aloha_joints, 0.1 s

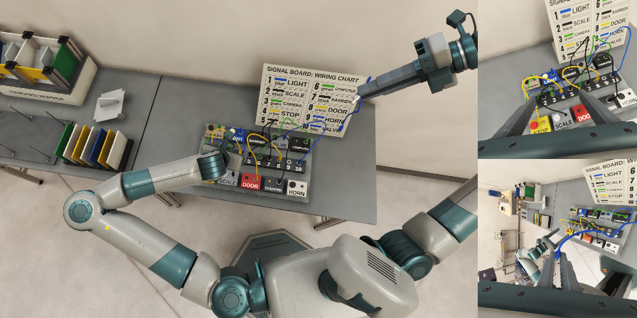R joints 136 54 -85 99 -35 79 -101, 459 -163 617, 13 73 -67, -24 -64 -73, 12. L joints 103 54 -86 140 -103 75 -121, 520 161 261, 48 -27 -83, -50 -86 -1, 100. Torso joints 718. Base. Camera 152 202 1157, 34 -6 -94, -19 -98 0
[1.805, 0.937, -1.508, 2.439, -1.793, 1.314, -2.104, 0.78, 2.378, 0.939, -1.490, 1.728, -0.615, 1.378, -1.761, 0.10, 0.718, 0.000, 0.000, 0.000]

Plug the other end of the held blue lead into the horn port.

[1.786, 0.761, -1.498, 2.409, -1.822, 1.299, -2.060, 0.78, 2.360, 0.901, -1.478, 1.795, -0.681, 1.232, -1.735, 0.00, 0.718, 0.000, 0.000, 0.000]
